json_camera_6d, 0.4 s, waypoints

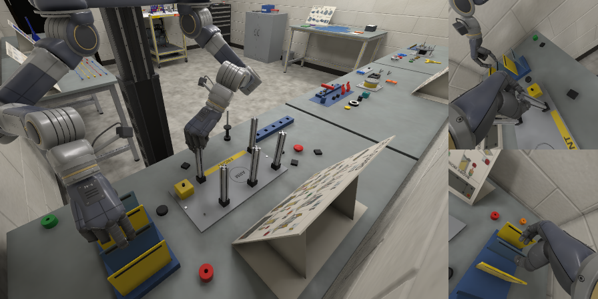R -217 170 442, 0 78 63, 64 49 -60, 34, tips 15 22 124, 23 71 126, 6 71 125, -10 40 66, -21 40 59. L -83 -5 658, -3 79 61, 75 -39 53, 4, tips 15 -33 123, 16 -60 125, 7 -45 63, -10 -42 56, -22 -42 51. Base. Camera 568, 0 -78 -63
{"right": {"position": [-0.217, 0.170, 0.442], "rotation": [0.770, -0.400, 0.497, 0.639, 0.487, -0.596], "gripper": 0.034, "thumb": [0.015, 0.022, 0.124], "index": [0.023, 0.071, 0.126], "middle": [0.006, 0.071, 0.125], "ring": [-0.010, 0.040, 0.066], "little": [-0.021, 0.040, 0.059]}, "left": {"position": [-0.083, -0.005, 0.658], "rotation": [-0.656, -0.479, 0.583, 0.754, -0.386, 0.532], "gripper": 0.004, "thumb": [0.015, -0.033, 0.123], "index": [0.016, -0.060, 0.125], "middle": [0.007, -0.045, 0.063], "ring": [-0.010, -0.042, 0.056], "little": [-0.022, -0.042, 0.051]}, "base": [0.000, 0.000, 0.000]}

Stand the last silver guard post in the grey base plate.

{"right": {"position": [-0.217, 0.171, 0.442], "rotation": [0.770, -0.401, 0.497, 0.639, 0.487, -0.596], "gripper": 0.034, "thumb": [0.015, 0.022, 0.124], "index": [0.023, 0.072, 0.126], "middle": [0.006, 0.071, 0.125], "ring": [-0.010, 0.040, 0.066], "little": [-0.021, 0.040, 0.059]}, "left": {"position": [-0.082, 0.000, 0.662], "rotation": [-0.656, -0.479, 0.583, 0.754, -0.386, 0.532], "gripper": 0.000, "thumb": [0.020, -0.069, 0.105], "index": [0.023, -0.023, 0.104], "middle": [0.007, -0.045, 0.063], "ring": [-0.011, -0.042, 0.057], "little": [-0.021, -0.041, 0.052]}, "base": [0.000, 0.000, 0.000]}
